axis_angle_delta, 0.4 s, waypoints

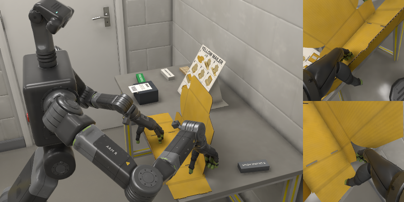R 489 -229 863, -19 -9 -98, 90 37 -21, 80, tips 15 -1 124, 21 94 125, 4 94 125, -12 95 122, -28 96 107. L 368 60 816, 2 -1 -100, -95 30 -2, 86, tips 15 4 124, 21 -97 125, 4 -97 124, -12 -98 121, -27 -96 106. Base. Camera 20 -1186 1802, 24 82 -51, 95 -30 -3

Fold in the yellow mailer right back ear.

right rotation: -0.01 0.80 0.60 0.1; gripper: 8.1; thumb: 0.0 0.0 0.0; index: 0.0 0.0 0.0; middle: 0.0 0.0 0.0; ring: 0.0 0.0 0.0; little: 0.0 0.0 0.0
left position: -0.2 0.1 -0.4; rotation: 0.32 0.95 -0.01 7.6; gripper: 8.8; thumb: 0.0 0.0 0.0; index: 0.0 0.0 -0.1; middle: 0.0 -0.3 0.1; ring: 0.0 0.0 0.0; little: 0.0 -0.1 0.0
base: 0.0 0.0 0.0
